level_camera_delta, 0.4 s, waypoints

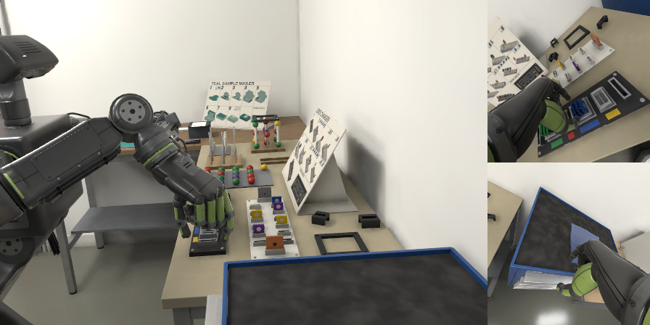R -83 317 654, 0 100 1, 94 0 -33, 36, tips 15 12 124, 15 81 125, 7 44 74, -10 40 66, -21 39 60. L -127 494 1149, 0 100 0, -100 0 -2, 27, tips 15 -18 124, 15 -77 125, 7 -44 70, -10 -41 61, -21 -39 55. Base. Camera 558, -2 29 96, 100 6 0

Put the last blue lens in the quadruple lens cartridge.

R500500500500500500501t499499500i500500500m500500499r500499500l500500500 L560470540500500500498t500499500i500502500m500500503r500500504l500500503 B500500499
